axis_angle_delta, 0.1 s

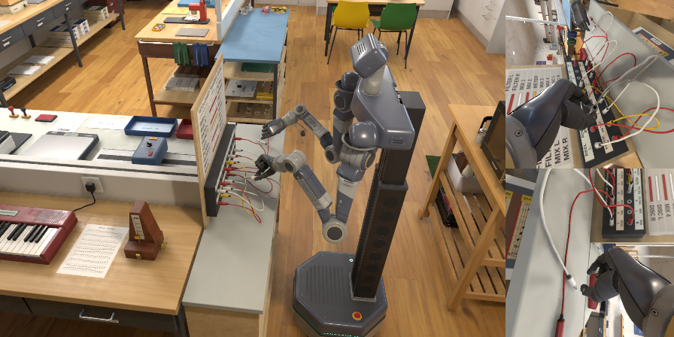R 461 -410 51, 64 -32 -70, 54 83 11, 12, tips 15 28 124, 15 66 125, 6 43 74, -10 40 65, -21 39 59. L 448 121 201, 70 9 -71, -12 99 1, 1, tips 14 -36 124, 16 -58 125, 7 -45 63, -10 -43 56, -22 -42 51. Base. Camera 316 1390 1222, 9 -79 -61, -99 -11 -1

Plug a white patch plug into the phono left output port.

right position: 0.1 -0.1 -0.4; rotation: 0.84 0.50 0.21 0.1; thumb: 0.1 0.0 0.0; index: 0.0 0.0 0.0; middle: 0.0 0.0 0.0; ring: 0.0 0.0 0.0; little: 0.1 0.0 -0.1
left position: 5.1 -2.2 0.6; rotation: -0.09 -0.08 -0.99 5.5; gripper: 0.0; thumb: 0.1 -1.8 -0.7; index: 0.3 1.7 -0.6; middle: 0.0 0.0 0.0; ring: 0.0 0.0 0.0; little: 0.0 0.0 0.0
base: 0.0 0.0 0.0
